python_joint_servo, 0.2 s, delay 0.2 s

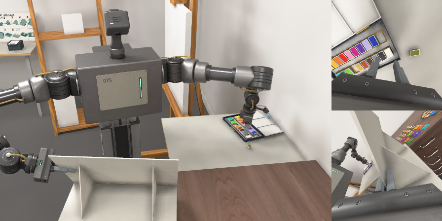R joints 83 82 -103 125 -11 31 -83, 418 -247 1065, 18 95 -27, 81 -30 -50, 3. L joints 97 48 114 110 61 -5 -13, 128 658 853, 0 0 -100, 78 -62 0, 38. Torso joints 753. Base. Camera 1306 -180 1798, -82 26 -51, 30 95 0
right.servo_j([1.450, 1.424, -1.789, 2.176, -0.189, 0.547, -1.454])
right.gripper.move(0.003)
left.servo_j([1.698, 0.833, 1.994, 1.913, 1.056, -0.091, -0.232])
left.gripper.move(0.038)
torso.move(0.753)
base.move(0.000, 0.000, 0.000)

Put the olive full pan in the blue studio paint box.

right.servo_j([1.442, 1.427, -1.792, 2.178, -0.170, 0.552, -1.456])
right.gripper.move(0.000)
left.servo_j([1.739, 0.661, 2.099, 1.913, 0.930, -0.075, 0.374])
